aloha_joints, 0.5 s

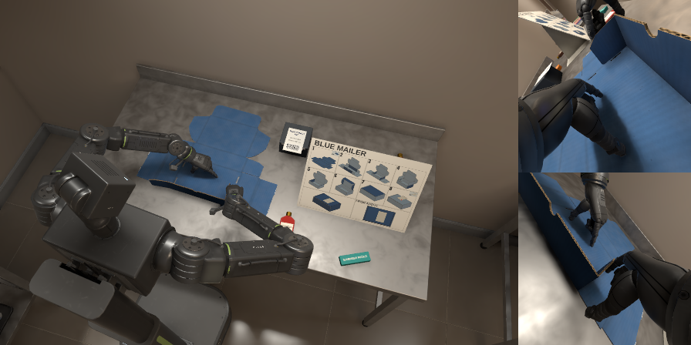R joints 53 56 -94 119 14 -46 66, 435 -140 48, 8 4 -100, 89 44 9, 48, tips 13 -2 103, 12 80 104, 5 36 62, -8 33 56, -18 33 50. L joints 70 24 -107 73 108 -29 -46, 514 19 10, 1 -1 -100, -19 98 -1, 63, tips 11 13 102, 13 -88 104, 5 -36 62, -9 -33 56, -18 -33 50. Torso joints 781. Base. Camera -162 -494 1444, 46 19 -87, 37 -93 0
[1.217, 0.417, -1.871, 1.277, 1.885, -0.507, -0.810, 0.78, 0.011, 0.013, 0.102, 0.013, -0.088, 0.104, 0.005, -0.036, 0.062, -0.009, -0.033, 0.056, -0.018, -0.033, 0.050, 0.924, 0.977, -1.632, 2.084, 0.237, -0.804, 1.145, 0.59, 0.013, -0.002, 0.103, 0.012, 0.080, 0.104, 0.005, 0.036, 0.062, -0.008, 0.033, 0.056, -0.018, 0.033, 0.050, 0.781, 0.000, 0.000, 0.000]

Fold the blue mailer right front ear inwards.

[1.188, 0.407, -1.866, 1.247, 1.893, -0.505, -0.837, 0.59, 0.017, 0.004, 0.104, 0.015, -0.076, 0.108, 0.005, -0.036, 0.062, -0.009, -0.034, 0.056, -0.018, -0.033, 0.051, 0.939, 0.948, -1.630, 2.089, 0.276, -0.853, 1.136, 0.61, 0.013, -0.002, 0.103, 0.012, 0.082, 0.104, 0.005, 0.036, 0.062, -0.008, 0.033, 0.056, -0.018, 0.033, 0.050, 0.780, 0.000, 0.000, 0.000]
